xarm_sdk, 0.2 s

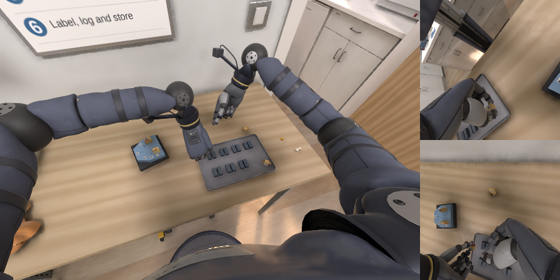R 487 -137 127, -65 56 -52, 64 2 -77, 11, tips 15 28 124, 15 66 126, 7 44 74, -10 40 66, -21 39 60. L 425 -58 57, 30 -22 -93, 95 1 31, 3, tips 15 -34 124, 16 -60 125, 6 -44 68, -10 -41 60, -21 -40 54. Base. Camera 121 -19 551, 56 -15 -81, -26 -97 0
right.set_servo_cartesian([487.2, -136.7, 127.1, -123.8, -21.8, 62.9])
right.set_gripper_position(100)
right.move_thumb(15.4, 28.4, 124.1)
right.move_index(15.1, 65.7, 125.7)
right.move_middle(6.6, 43.7, 74.0)
right.move_ring(-9.6, 39.9, 65.8)
right.move_little(-21.5, 39.3, 59.9)
left.set_servo_cartesian([425.4, -58.3, 57.1, 161.8, 12.1, 86.5])
left.set_gripper_position(23)
left.move_thumb(15.1, -34.2, 124.3)
left.move_index(15.8, -60.1, 125.4)
left.move_middle(6.5, -43.5, 67.6)
left.move_ring(-10.2, -40.8, 60.2)
left.move_little(-21.2, -40.2, 54.2)
base.move(0.0, 0.0, 0.0)

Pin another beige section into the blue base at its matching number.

right.set_servo_cartesian([466.7, -105.5, 102.0, -123.8, -21.9, 62.8])
right.set_gripper_position(97)
right.move_thumb(15.2, 29.1, 124.1)
right.move_index(15.0, 65.5, 125.7)
right.move_middle(6.5, 43.8, 74.1)
right.move_ring(-9.6, 39.8, 65.8)
right.move_little(-21.3, 39.4, 59.9)
left.set_servo_cartesian([421.6, -54.7, 64.5, 148.8, 11.7, 83.3])
left.set_gripper_position(4)
left.move_thumb(15.9, -40.6, 122.8)
left.move_index(16.6, -54.3, 123.9)
left.move_middle(6.4, -43.4, 67.4)
left.move_ring(-10.5, -41.1, 60.1)
left.move_little(-20.6, -40.2, 54.0)
